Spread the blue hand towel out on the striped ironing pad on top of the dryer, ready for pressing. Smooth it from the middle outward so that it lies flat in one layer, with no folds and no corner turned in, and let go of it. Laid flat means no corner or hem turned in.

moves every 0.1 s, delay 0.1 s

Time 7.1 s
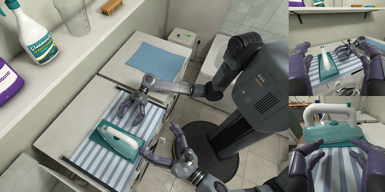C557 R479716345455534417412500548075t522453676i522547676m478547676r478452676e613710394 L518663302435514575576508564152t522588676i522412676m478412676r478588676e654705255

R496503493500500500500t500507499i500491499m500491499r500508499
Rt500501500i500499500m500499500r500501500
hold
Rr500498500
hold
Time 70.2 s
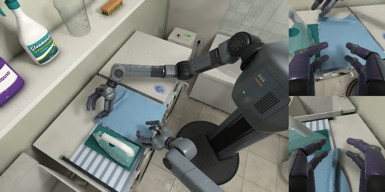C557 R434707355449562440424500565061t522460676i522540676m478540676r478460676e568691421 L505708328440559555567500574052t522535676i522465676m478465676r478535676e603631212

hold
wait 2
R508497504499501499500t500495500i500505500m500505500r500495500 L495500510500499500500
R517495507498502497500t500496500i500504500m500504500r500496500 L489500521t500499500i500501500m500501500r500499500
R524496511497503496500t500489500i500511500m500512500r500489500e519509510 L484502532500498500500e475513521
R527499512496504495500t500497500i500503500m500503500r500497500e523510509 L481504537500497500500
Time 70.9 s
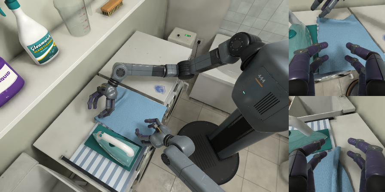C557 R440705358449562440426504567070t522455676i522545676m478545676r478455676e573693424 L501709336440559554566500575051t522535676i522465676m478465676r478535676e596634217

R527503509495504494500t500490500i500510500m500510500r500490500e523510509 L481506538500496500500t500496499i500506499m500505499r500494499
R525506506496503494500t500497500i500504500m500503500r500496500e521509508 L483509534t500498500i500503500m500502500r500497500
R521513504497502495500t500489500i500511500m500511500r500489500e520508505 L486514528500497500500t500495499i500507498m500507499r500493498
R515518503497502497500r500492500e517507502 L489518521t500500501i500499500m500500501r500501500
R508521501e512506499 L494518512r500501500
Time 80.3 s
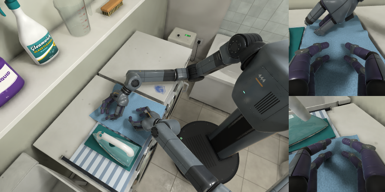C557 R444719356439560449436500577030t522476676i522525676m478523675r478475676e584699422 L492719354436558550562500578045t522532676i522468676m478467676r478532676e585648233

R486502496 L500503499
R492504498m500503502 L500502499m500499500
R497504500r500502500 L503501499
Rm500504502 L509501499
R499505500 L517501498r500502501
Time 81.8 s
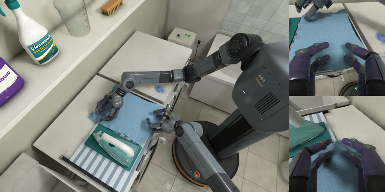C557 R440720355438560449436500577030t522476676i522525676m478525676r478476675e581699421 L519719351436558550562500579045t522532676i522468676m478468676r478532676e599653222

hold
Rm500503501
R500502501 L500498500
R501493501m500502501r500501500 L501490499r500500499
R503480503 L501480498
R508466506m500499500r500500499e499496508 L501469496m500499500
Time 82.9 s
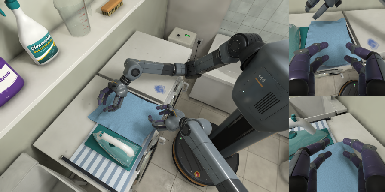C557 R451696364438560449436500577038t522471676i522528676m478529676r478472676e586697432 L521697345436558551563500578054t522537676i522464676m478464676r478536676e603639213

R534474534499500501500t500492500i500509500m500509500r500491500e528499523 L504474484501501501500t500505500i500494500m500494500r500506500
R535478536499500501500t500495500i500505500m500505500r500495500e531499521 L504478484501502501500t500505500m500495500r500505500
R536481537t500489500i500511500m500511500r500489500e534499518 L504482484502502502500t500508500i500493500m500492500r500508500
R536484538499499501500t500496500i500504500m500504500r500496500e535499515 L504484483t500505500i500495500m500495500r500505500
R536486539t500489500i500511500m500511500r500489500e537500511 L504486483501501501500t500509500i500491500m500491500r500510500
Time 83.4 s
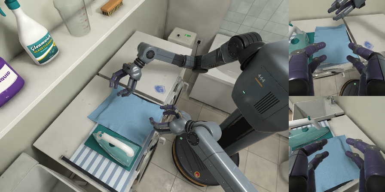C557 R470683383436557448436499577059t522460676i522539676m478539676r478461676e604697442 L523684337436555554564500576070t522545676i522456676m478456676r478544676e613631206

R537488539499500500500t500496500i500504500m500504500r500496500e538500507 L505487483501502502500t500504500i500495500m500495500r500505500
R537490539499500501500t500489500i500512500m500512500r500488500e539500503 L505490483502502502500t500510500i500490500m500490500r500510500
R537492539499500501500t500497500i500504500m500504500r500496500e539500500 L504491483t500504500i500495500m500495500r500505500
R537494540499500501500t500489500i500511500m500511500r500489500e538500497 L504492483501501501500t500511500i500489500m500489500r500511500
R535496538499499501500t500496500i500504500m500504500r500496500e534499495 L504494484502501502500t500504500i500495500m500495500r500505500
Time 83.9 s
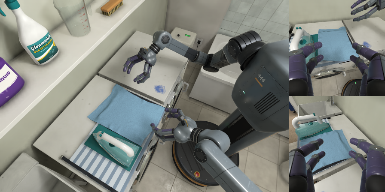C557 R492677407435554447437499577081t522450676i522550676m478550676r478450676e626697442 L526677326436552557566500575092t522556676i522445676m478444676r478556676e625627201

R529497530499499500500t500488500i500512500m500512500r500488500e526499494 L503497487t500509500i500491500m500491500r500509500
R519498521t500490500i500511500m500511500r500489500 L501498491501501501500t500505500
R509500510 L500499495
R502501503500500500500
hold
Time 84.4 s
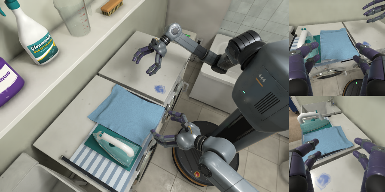C557 R501676416435553446436500577108t522436676i522564676m478563676r478436676e634697440 L527676322436550558567500574109t522564676i522436676m478436676r478564676e631626199

hold
hold
R498507490500498499500t500502500i500500499m500499500r500501500 L491508503499498499500t500494500i500501500m500501500r500499500
R495516478500496499500t500507500i500496500m500496500r500504500 L480516506498495498500t500490500i500508500m500509500r500492500
R492524468501495499500t500515499i500484500m500484500r500516500 L470524509498492498500t500485500i500511500m500511500r500489500
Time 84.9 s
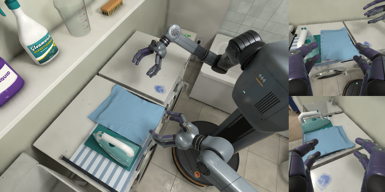C557 R500681410437554444433500574103t522440676i522562676m478562676r478438676e634697440 L521681324434552554564500577099t522557676i522440676m478440676r478561676e625628201

R492529463501494499500t500508500i500494500m500494500r500506500 L465528510498490498500t500491500i500511500m500511500r500489500
R493530460501494499500t500505500i500496500m500496500r500504500e496505493 L465530511498489497500i500511500m500512500r500489500
R494531460501494499500t500502500i500495500m500496500r500504500e494506492 L465530510498489497500t500499500i500512500m500512500r500488500
R493533462501494499500t500504500i500495500m500496500r500504500e493506492 L466532510498490498500t500497500i500512500m500512500r500488500
R493536464501494499500t500506500i500492500m500492500r500508500e494505492 L468535509498491498500t500491500i500512500m500512500r500488500
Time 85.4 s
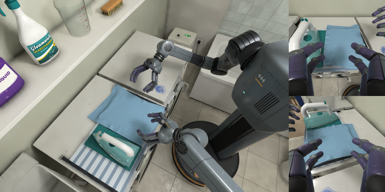C557 R496698388446557438425500566082t522450676i522551676m478551676r478448676e631699437 L501698330428557540549500587073t522549676i522457676m478457676r478543676e605640212

R494539469501494499500m500495500r500504500e496505491 L472539508499492498500t500489500i500512500m500512500r500488500
R496541476501496500500t500504500i500495500m500495500r500505500e500505490 L478542506499493499500t500488500i500512500m500512500r500487500
R499537486500498500500i500496499m500496499r500504499e504504491 L488537503499495499500t500488500i500513500m500513500r500487500
R500529495t500509499i500487498m500487498r500513498e506502493 L497528501t500488500i500506500m500506500r500494500
R501519500t500501500i500499500m500498500r500502500e505501495 L501520500t500489500i500506500m500506500r500494500
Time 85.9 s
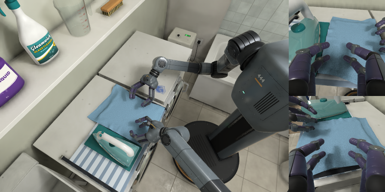C557 R494716379449557436421500562068t522456676i522543675m478544676r478456676e631701432 L493716332427559533541500591041t522532676i522472676m478473676r478528676e597651222

R501513501 L502514500t500494498i500509497m500509497r500490497
R501507502 L503508497t500497500i500503500m500502500r500497500
R501503502m500503500 L505502496t500494498i500509497m500509497r500491497
R502502503m500503500 L508501494t500488497i500515495m500515495r500485495
R502502505m500503500r500497500 L510502494t500500501i500498501m500497501r500503501
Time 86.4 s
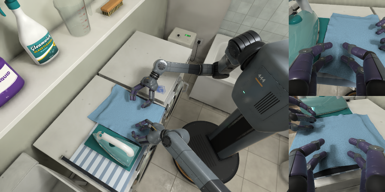C557 R495719380449557436422500562070t522456676i522544676m478544676r478457676e633701432 L496720330426559533541500591013t522518673i522486672m478486672r478514673e599652221

R503502506 L510501494t500504502m500492503r500508503
R503502506 L509500494m500486504r500514504
R502502504m500502500 L508501495i500495501m500490502r500510502
R501501503 L506500496m500493502r500507501
R501494502 L503494498
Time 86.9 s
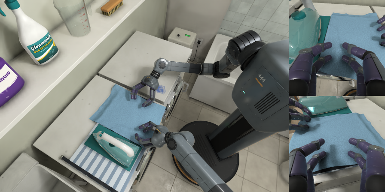C557 R496719382449557436422500562070t522456676i522544676m478545676r478455676e634701432 L500719327426559533541500591029t522524676i522476676m478472677r478529677e603652218

R500486502 L501486500e498489497
R500480501 L500480500m500501500r500498500
R500481500m500499500r500501500e494500503 L500480500m500504499r500496499
R500488499e496501501 L500488500r500495499
Re498500500 Lm500504499
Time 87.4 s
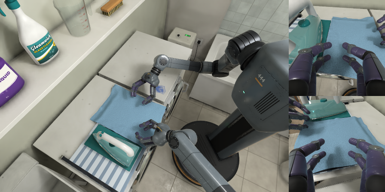C557 R496711382449557436422500562070t522456676i522544676m478545676r478455676e632700434 L500711327426559533541500591030t522524676i522476676m478473677r478527676e602647216

Lm500502499
hold
R501498502t500497500i500503500m500503500r500497500 L501498500t500504500i500496500m500497500r500503500
R503489507500501500500 L503489499500502501500t500505500i500495500m500495500r500505500
R506479514500502501500t500496500i500504500m500504500r500496500 L507479497501504502500t500503500i500496500m500497500r500503500
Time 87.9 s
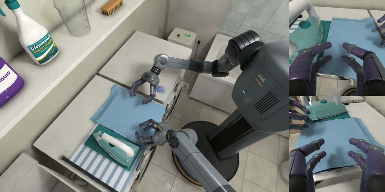C557 R497708385448557436422500563074t522453676i522547676m478547676r478453676e632700435 L501708327427558535543500590037t522528676i522472676m478472676r478528676e603646216

R509470521499503501500t500493500i500507500m500506500r500493500e508496504 L512470495501505502500t500510500i500490500m500490500r500510500
R511465528499505501500t500496500i500504500m500504500r500496500e509496504 L517465492501506503500t500503500i500496500m500496500r500503500
R512464532499505501500t500491500i500509500m500509500r500491500e510495505 L520464491502507503500t500510500i500489500m500489500r500511500
R513466534499505501500t500497500i500504500m500504500r500496500e510495505 L523467489502507502500t500502500i500497500m500497500r500503500
R513468536499505501500t500490500i500511500m500511500r500489500 L525469487502507503500t500510500i500490500m500490500r500511500
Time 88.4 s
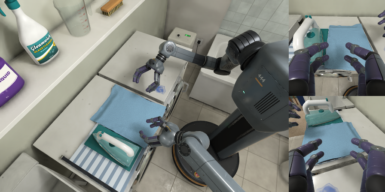C557 R502691399442555440428499569091t522445676i522555676m478555676r478445676e638697437 L510691323428554544552500586055t522537676i522463676m478463676r478537676e614636206

R513471537499505501500t500497500i500504500m500504500r500496500 L528471486502508503500t500503500i500497500m500497500r500503500
R514473539499506501500t500489500i500511500m500511500r500489500 L532473484502508502500t500510500i500490500m500490500r500510500
R514476539499506500500t500497500i500503500m500503500r500497500 L532476483502508502500t500503500i500497500m500497500r500503500
R511481532499504500500t500491500i500509500m500509500r500491500 L527482486502507502500t500510500i500489500m500489500r500511500
R507488523499503501500 L520488490501505501500t500515500i500484500m500484500r500516500
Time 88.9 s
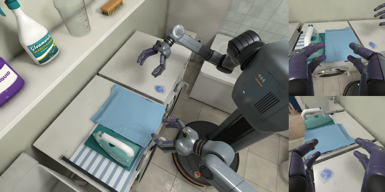C557 R510677419436553445435500576109t522436676i522564676m478564676r478436676e643694440 L527677315432549555563500578072t522546676i522455676m478455676r478545676e637626198

R503495513500502500500 L510495495501503500500t500523500i500476500m500476500r500523500
Lt500518500r500519500
Lt500511499
hold
hold
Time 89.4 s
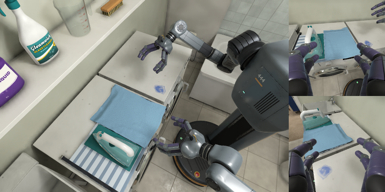C557 R510676423435553446436500577119t522431676i522569676m478569676r478431676e643694440 L529676314434549557565500576119t522569676i522431676m478431676r478569676e642625197

hold
hold
hold
hold
hold
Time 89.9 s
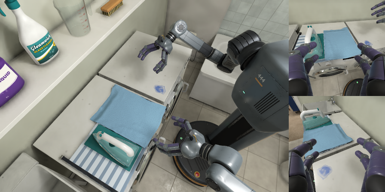C557 R510676423435553446436500577119t522431676i522569676m478569676r478431676e643694440 L529676314434549557565500576120t522570676i522431676m478431676r478569676e642625198

hold
hold
hold
hold
hold
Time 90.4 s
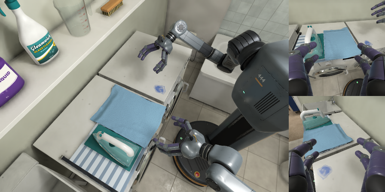C557 R511676423435553446436500577119t522431676i522569676m478569676r478431676e643694440 L529676314434549557565500576120t522570676i522431676m478431676r478569676e642626198

done
